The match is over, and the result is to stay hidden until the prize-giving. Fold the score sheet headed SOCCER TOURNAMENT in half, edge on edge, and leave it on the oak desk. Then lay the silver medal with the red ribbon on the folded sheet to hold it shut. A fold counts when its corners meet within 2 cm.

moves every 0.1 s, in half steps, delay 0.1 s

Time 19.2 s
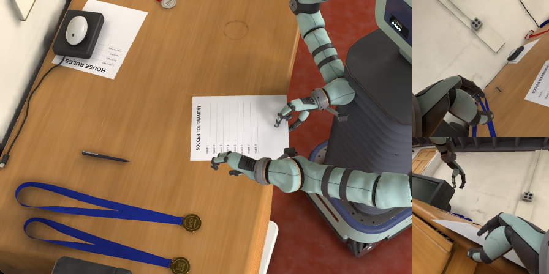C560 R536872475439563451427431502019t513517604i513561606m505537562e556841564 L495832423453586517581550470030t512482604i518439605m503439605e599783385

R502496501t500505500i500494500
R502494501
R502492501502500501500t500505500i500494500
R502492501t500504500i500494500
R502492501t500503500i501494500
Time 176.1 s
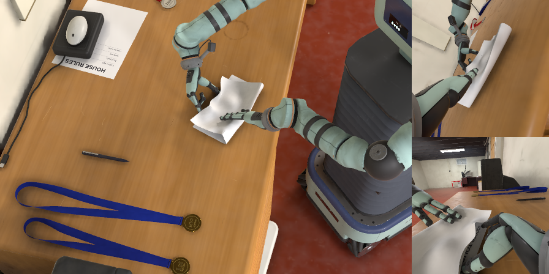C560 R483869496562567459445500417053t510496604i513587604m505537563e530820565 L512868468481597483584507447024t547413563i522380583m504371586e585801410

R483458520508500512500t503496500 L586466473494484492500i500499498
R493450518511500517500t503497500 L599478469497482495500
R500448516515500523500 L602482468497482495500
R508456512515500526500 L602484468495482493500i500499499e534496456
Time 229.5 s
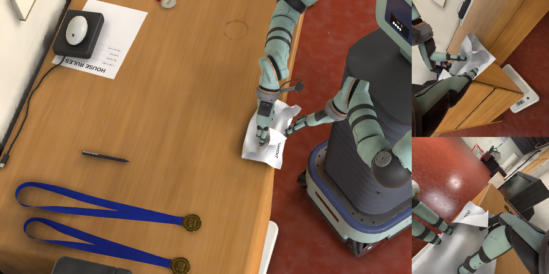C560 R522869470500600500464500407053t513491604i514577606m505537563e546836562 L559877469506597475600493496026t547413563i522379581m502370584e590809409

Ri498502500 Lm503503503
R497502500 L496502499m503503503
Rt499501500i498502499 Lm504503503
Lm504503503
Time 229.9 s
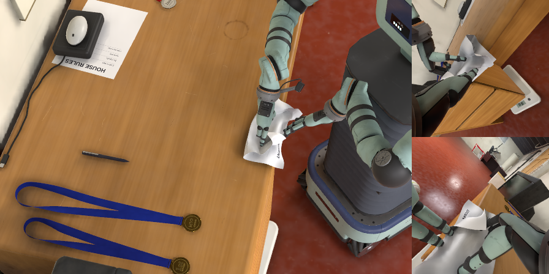C560 R522869469500600500464500407054t513491604i514578606m505537563e546836562 L558878469505597476600494496025t547413563i522379581m502371585e590809409

Ri497502499 Lm505502503
L506500500
Rt499502501 L514500496m505502503
L525496495m505503503
Ri499501500 L537488490
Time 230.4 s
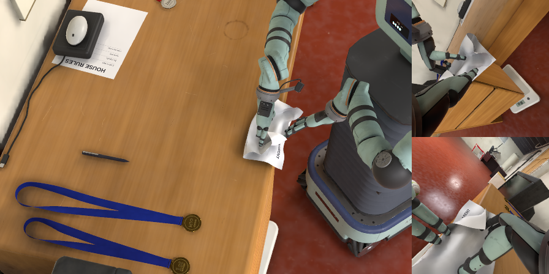C560 R522869469500600500464500407054t513491604i512578606m505537563e546836562 L559878469506597476600493496025t547413563i522379581m505371585e591809409

Ri499500500 L545470475
Rt499501500i500499500 L546452458500500494500m500503503e514466452
L528440435496500489500m497499500
L508438416493500486500m497498498
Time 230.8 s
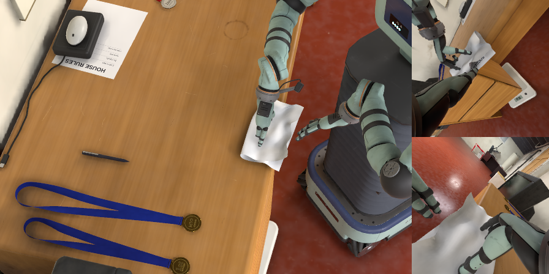C560 R522869470500600500464500407053t512492604i512579606m505537563e546836562 L568869459509596475599489496024t547413563i523379581m506373588e595803398

Ri501498501 L491448409493500486500m497498498
L481460411490500487500m499498498
Ri501497501 L479474417492500488500m499498497
L478486427498500490500
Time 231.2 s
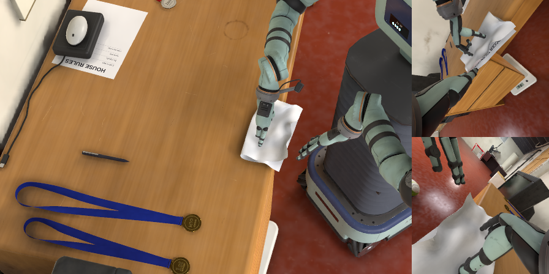C560 R522869469500600500464500407053t512492604i512578606m505537563e546836562 L565861442517594470598481496025t547413563i523379581m504371586e599791388

Ri501498500 L485492456500500494500
Rt500501500 L497494485m500501500
Rt501501500i501499500 L501496498m500500501
hold
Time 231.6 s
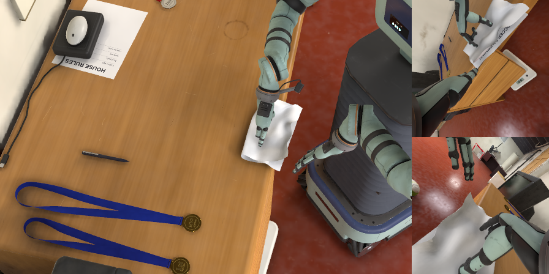C560 R522869469500600500464500407052t512493604i513578606m505537563e546836562 L563860434521593470597477496025t547413563i523379581m504371585e604785382

Rt501501500
hold
Rt501502500i501498501
hold
hold
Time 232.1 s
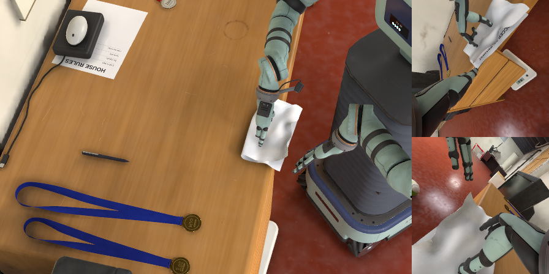C560 R522869469500600500464500407051t513494604i513578606m505537563e546836562 L563860434521593469597477496025t547413563i523379581m504371586e604785382

Rt500501500i501498500
Rt500498500i501499500
Rt499497500
Rt499497500
hold
Ri500500499
Ri500500499
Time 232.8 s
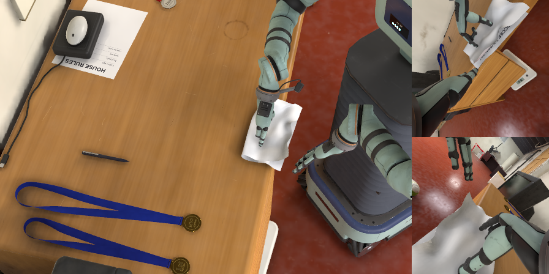C560 R522869469500600500464500407053t512492604i514577606m505537563e546836562 L563860434521593469597477496025t547413563i523379581m504371586e604785382

Ri499500500
Ri500500501
Rt500499499i500499501
Ri500498500
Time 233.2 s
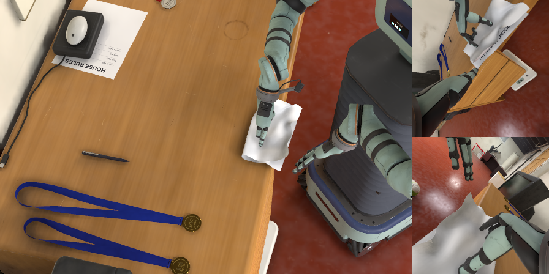C560 R522869469500600500464500407053t512492604i513577606m505537563e546836562 L563860434521593469597477496025t547413563i523379581m504371586e604785382

Ri500499500
Rt500500501
hold
hold
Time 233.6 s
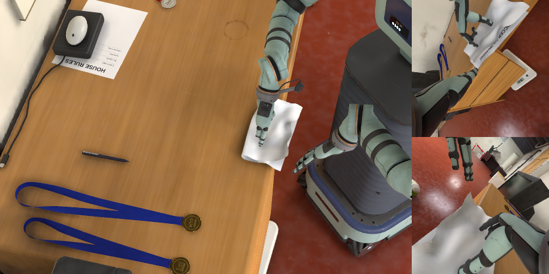C560 R522869469500600500464500407053t512491604i513577606m505537563e546836562 L563860434521593469597477496025t547413563i523379581m504371586e604785382

hold
hold
hold
hold
Rt501501500
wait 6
Rt500501500
hold
Rt500502500
Rt500502500
Rt500502500
Rt500502500
Rt500502500
hold
hold
hold
hold
hold
Ri500499500
Ri500499500
Ri500499500
Ri500499500
Ri500499500
hold
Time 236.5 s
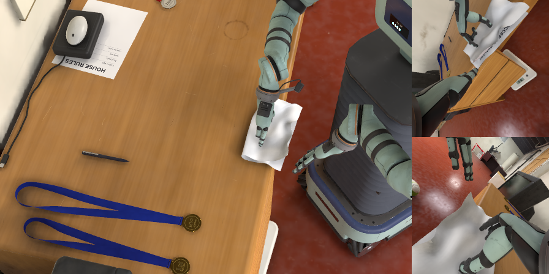C560 R522869469500600500464500407049t514496604i513577606m505537563e546836562 L563860434521593469597477496025t547413563i523379581m504371586e604785382

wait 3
Rt501500500
Rt502500500i500498501
hold
Rt502500500
Rt499498501
Rt498497501i500499500
Rt498497500
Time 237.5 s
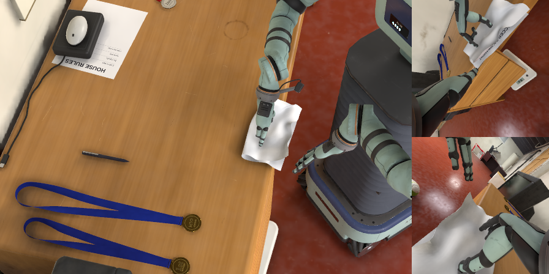C560 R522869469500600500464500407050t514494604i513577607m505537563e546836562 L563860434521593469597477496025t547413563i523379581m504371586e604785382

Rt498498499i500500499
Rt499498498i500501499
Ri500501500
hold
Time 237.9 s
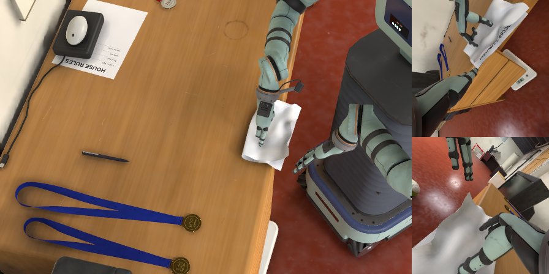C560 R522869469500600500464500407052t513492603i513577606m505537563e546836562 L563860434521593469597477496025t547413563i523379581m504371586e604785382

Rt499500500
Rt500501500
Rt500501501
hold
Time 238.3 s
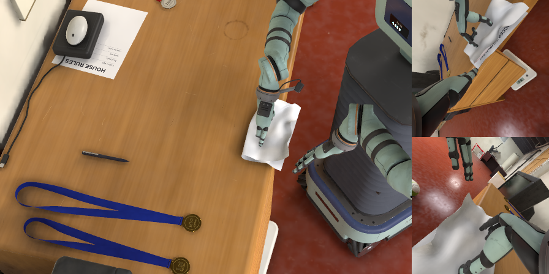C560 R522869469500600500464500407053t512492603i513578606m505537563e546836562 L563860434521593469597477496025t547413563i523379581m504371586e604785382

Rt500501501
hold
Rt500505502i500500501
R497500503t500508501i500498499
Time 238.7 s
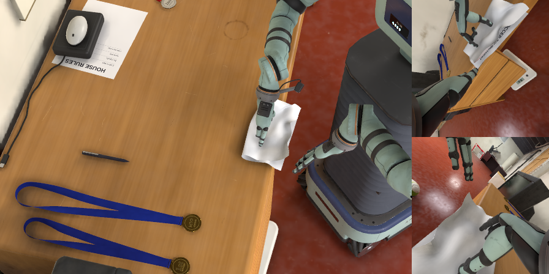C560 R522869469500600500464500407051t513493604i513577607m505537563e546836562 L563860434521593469597477496025t547413563i523379581m504371586e604785382

R493502505t500506501i500500499
R485502508t500504500i500501499
R477500512t500503500i500498500
R472500515t500503500
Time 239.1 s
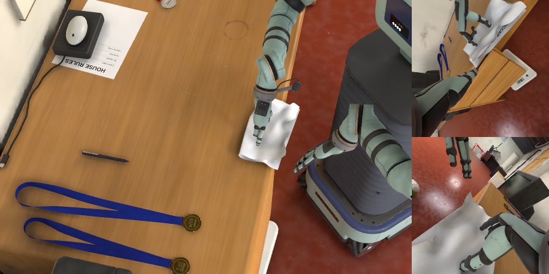C560 R519869471500600500464500407047t513498605i513579606m505537563e545835563 L563860434521593469597477496025t547413563i523379581m504371586e604785382

R466500519t499504500
R463500519
R462500520t499501500m500500499
R462500520t500505500i500493500m500500498 L496496499499504502500
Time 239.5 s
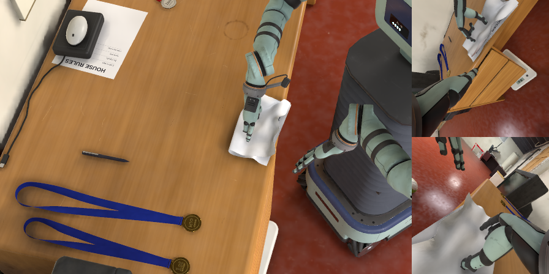C560 R512869474500600500464500407044t513501605i513578606m505537563e543833565 L563860434521593469597477496025t547413563i523379581m504371586e604785382

R465500520t500510501i500489501m500500497 L488494498500506503500
R469500518t500511500i500488500m500500497 L484494497500506503500
R473500517t500510500i500489500m500500497 L483494496500506503500
R480500512t500508499i500491499m500500497 L484494497499506504500
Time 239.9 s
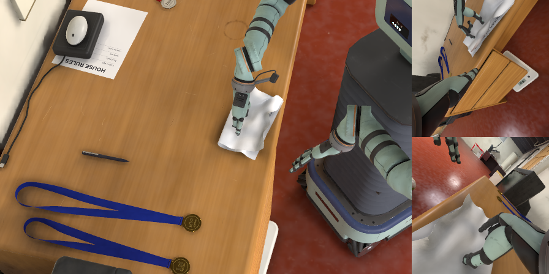C560 R505869478500600500464500407034t513508605i513571606m505537560e540830567 L560859433518593468597479492025t547413563i523379581m504371586e604785382

R488500508 L484494497499506504500
R493494505t500504499i500494499m500500497 L483494496500506503500
R497486503t500503500 L484494494500506503500
R502472501 L485494496499506504500e497490500
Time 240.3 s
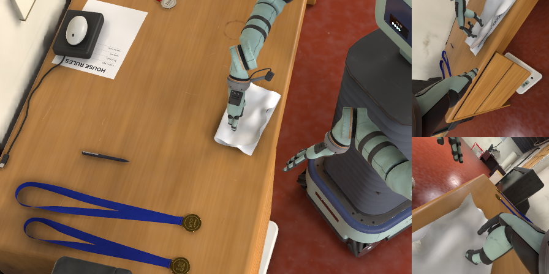C560 R502868479500600501464501407022t513515604i513562605m505537556e539828568 L555859432514593467597481487025t547413563i523379581m504371586e604784382

R503458500m500500501 L487494497499506504500e496490502
R504444501t499498500i499504501m500500507 L486492498500506503500e498496499
R503436505t499492500i499509501m500499506 L485494496500506503500
R509444518t499488500i499513500m500500505 L490496497500504503500
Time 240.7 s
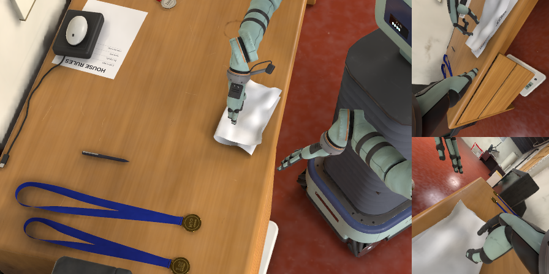C560 R503857480500600500464500407025t513513604i513566606m505536561e535824570 L552858431510594467597483483025t547413563i523379581m504371586e604783382

R509470518t500490500i500510500
R506492508
hold
hold
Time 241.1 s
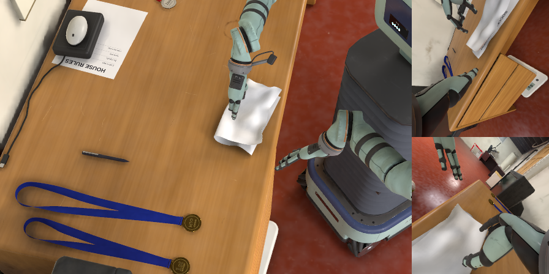C560 R504854482500600500464501407040t513503604i513575606m505537563e534823572 L551858431509594466597484482025t547413563i523379581m504371586e604783382

hold
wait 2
R519496534 L508496506503506503500
R536496566500502500500 L511496512505514507500
R544494584 L514496514506516508500
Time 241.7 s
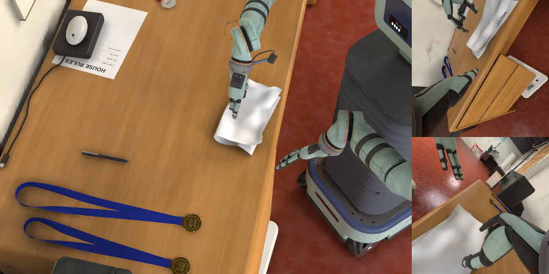C560 R506854487500600501463501407040t513503604i513576606m505537563e538821580 L551858432507594468597485479025t547413563i523379581m504371586e605783381

R548494590500502500500 L515498513508516506500
R548496592500502500500e560472590 L514498512508516506500
R548498592500502500500e569466586 L512498510505516507500
R549498594500502500500e573456585 L514498512505516507500
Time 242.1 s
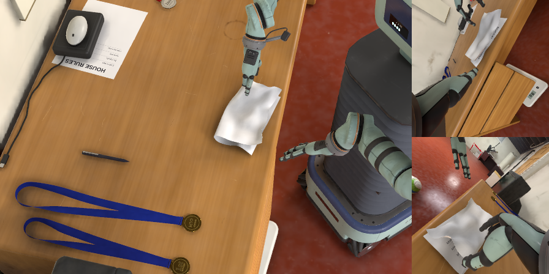C560 R515853504500600500462500407040t513503604i513576606m505537563e547817595 L553857435499596472594491468025t547413563i523379581m504371586e609784379

R548496592500502500500e578448578 L512498513508516506500
R546496585e577448567 L514498512508516506500
R540496573501502498500 L512496510506514508500
R524498543 L508498506503508505500
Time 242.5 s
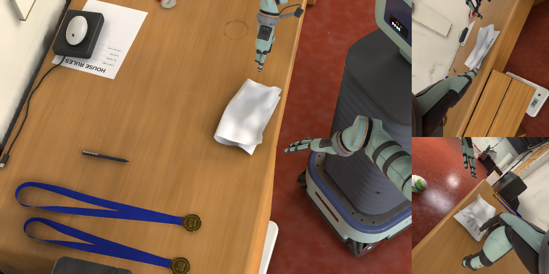C560 R526853526499600499461499408040t513503604i513576606m505537563e568804615 L556858438490597477589498454025t547413563i523379581m504371586e614786376

L503498503502504501500
R502498501
L501498498
R500496497t500503500i500498500
